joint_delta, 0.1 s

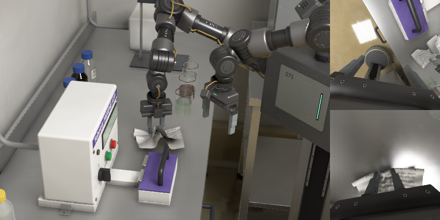R joints -54 131 39 117 -61 11 85, 453 -391 14, 0 0 -100, -91 42 0, 32. L joints 148 -14 -129 91 -30 54 -155, 453 -62 219, 0 0 -100, 0 -100 0, 110. Torso joints 684. Camera 1494 998 1135, -53 -68 -51, -80 60 3

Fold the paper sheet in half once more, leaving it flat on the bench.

R523501501506486518503528 L500501501502500499501500
